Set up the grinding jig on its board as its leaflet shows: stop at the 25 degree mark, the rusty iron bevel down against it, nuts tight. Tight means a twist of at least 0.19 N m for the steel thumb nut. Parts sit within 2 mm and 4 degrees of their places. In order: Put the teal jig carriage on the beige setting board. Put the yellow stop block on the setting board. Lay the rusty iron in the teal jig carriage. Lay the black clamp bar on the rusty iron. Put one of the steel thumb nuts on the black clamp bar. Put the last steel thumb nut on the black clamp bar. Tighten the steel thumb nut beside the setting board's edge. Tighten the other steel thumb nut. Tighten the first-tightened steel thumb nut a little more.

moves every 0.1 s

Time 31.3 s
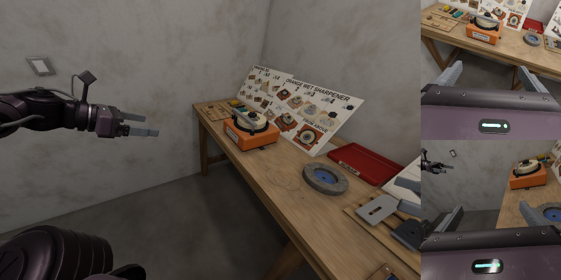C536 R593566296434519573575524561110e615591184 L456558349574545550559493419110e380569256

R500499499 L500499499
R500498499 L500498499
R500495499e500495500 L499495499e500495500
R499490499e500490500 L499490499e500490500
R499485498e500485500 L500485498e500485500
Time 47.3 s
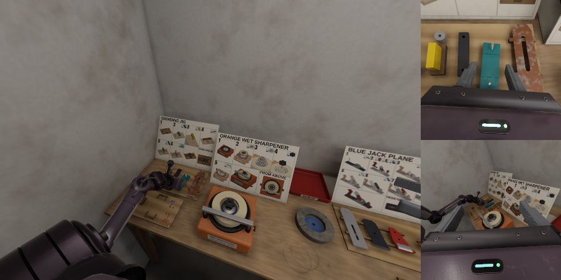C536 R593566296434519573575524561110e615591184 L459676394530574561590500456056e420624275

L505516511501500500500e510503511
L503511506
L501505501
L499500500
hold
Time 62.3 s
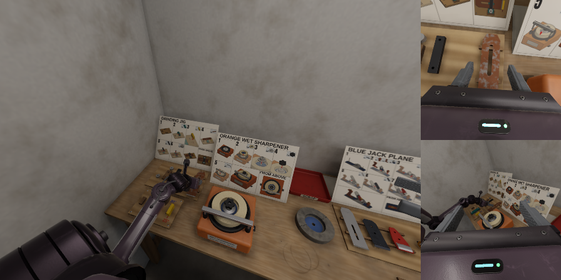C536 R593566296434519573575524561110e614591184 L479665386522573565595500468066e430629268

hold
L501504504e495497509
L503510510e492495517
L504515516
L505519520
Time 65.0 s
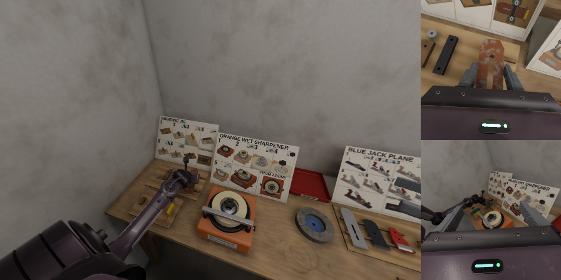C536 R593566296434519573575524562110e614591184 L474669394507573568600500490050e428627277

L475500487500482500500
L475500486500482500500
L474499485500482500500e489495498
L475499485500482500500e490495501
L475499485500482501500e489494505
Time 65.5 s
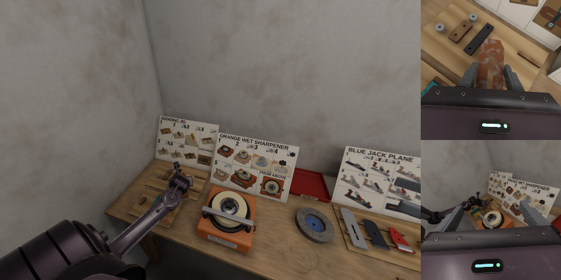C536 R593566296434519573575524561110e614591184 L460669386484573566597499525050e421625274

L475500485500483501500
L475500485500483500500
L475500485500482500500
L475499484500482500500
L475499484500482500500
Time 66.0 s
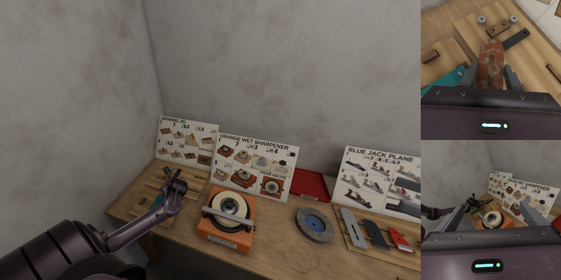C536 R593566296434519573575524561110e614591184 L447669378463573557583499555050e414620278

L476499485500482500500
L475499485500482501500
L475499484499482501500
L476499484499482500500
L476499484500482500500
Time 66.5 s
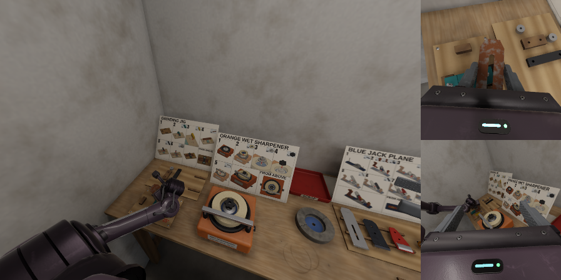C536 R593566296434519573575524561110e615591184 L434669369445573541559499580050e407612286

L476499484500482500500
L477500484500483500500
L479503484500484500500e499495507
L482507486499486500500
L489511492499492500500
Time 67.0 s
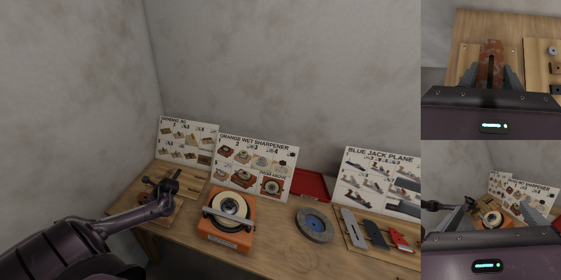C536 R593566296434519573575524561110e615591184 L422672362436573523534500594050e405609289

L496513496500497500500
L499508498
L500502499
L500500499500500500500
hold
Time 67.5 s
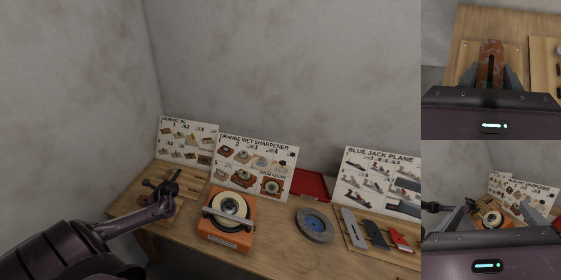C536 R593566296434519573575524561110e615591184 L422675361435573522532500595050e407611288

hold
L501501499
L501503499
L501503499
L501502499
L500502499
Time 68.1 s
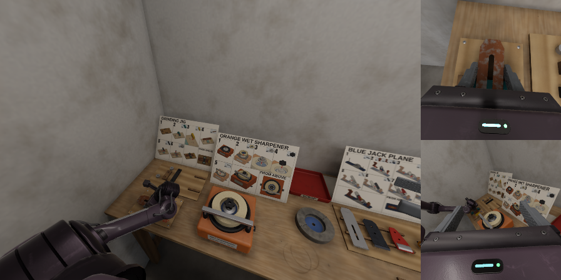C536 R593566296434519573575524561110e615591184 L423677361435573522532500595050e408612288

L500502499
hold
hold
hold
L499499500
hold
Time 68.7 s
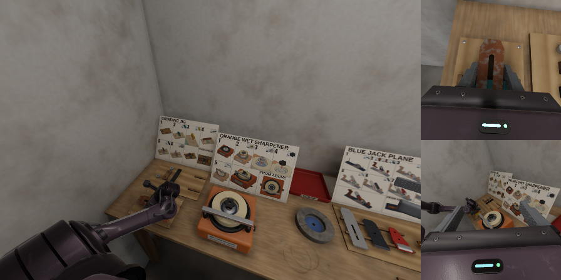C536 R593566296434519573575524561110e615591184 L423677362435573522532500595050e408612288

hold
hold
L500500499500500500514
L500500499500500500510
hold
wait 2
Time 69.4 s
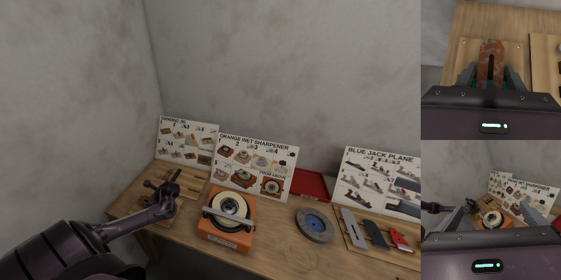C536 R593566296434519573575524561110e615591184 L423677362435573522532500595063e409612288

hold
hold
hold
L499491498
L500483499
L501479503500505500500
